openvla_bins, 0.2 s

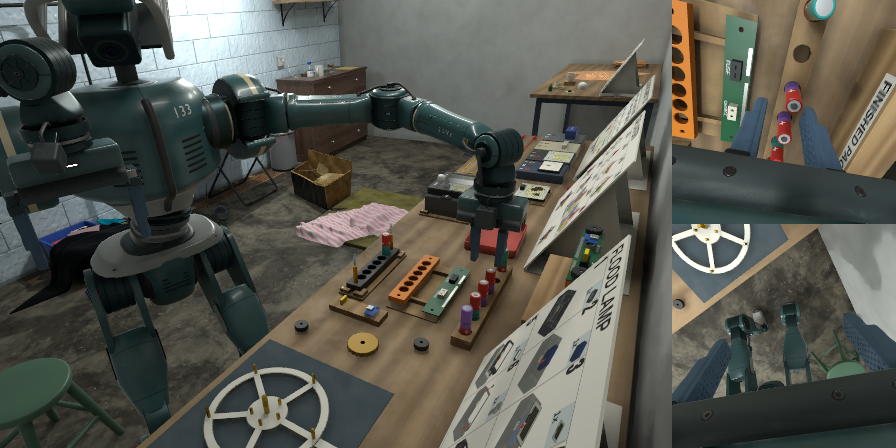R -306 23 561, 6 90 44, -80 30 -51, 110. L 282 61 828, 5 90 44, 83 20 -52, 33. Base. Camera 1328, -6 -90 -44

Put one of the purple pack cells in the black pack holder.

128 128 128 128 128 128 255 133 146 134 128 128 128 77 128 128 128
